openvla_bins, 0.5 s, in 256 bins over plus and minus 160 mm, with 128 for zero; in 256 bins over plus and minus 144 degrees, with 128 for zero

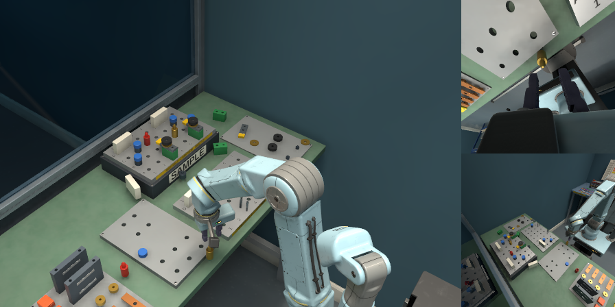R -67 231 1413, -3 75 66, 89 -28 35, 31. Base. Camera 2070, 4 -75 -66

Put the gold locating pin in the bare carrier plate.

126 140 131 128 128 128 108 128 128 128
